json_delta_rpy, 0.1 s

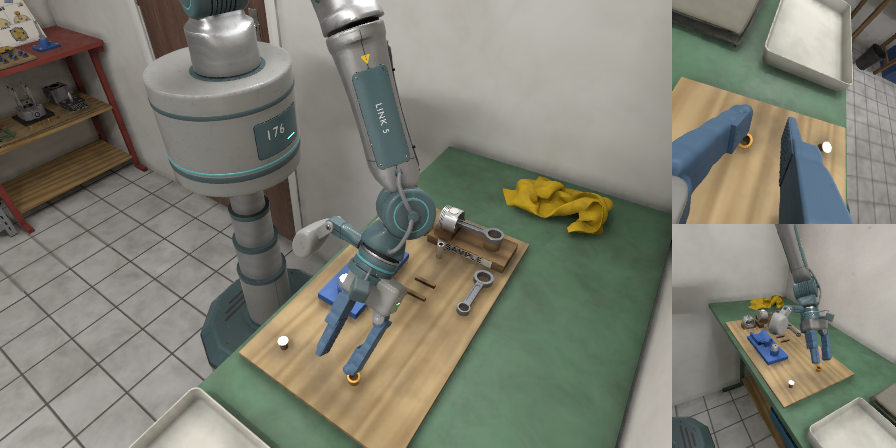R 557 -377 86, -17 -62 -77, -99 10 14, 38. Camera 802 -681 675, -44 62 -65, 83 55 -4

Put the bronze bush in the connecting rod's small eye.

{"arm": {"position": {"x": 6.0, "y": 1.1, "z": -6.9}, "rotation": {"roll": -0.2, "pitch": -0.1, "yaw": 0.7}}}
